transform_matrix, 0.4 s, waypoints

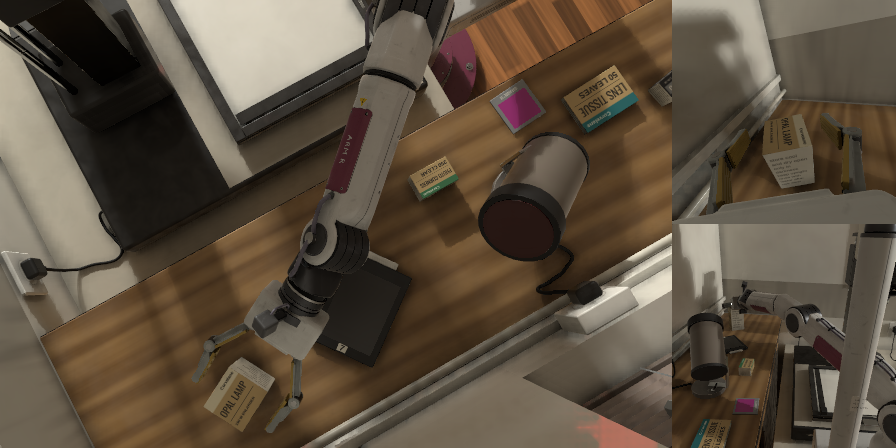R 779 598 1084, 83 43 -34, 46 -89 0, 115. Camera 582 522 1975, -6 -9 -99, -87 49 1
matrix: 0.305 0.462 0.833 0.779 0.162 -0.887 0.433 0.598 0.939 0.003 -0.345 1.084; gripper: 0.115

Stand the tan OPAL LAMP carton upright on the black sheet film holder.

matrix: 0.337 0.469 0.816 0.776 0.179 -0.883 0.433 0.596 0.924 0.000 -0.381 1.037
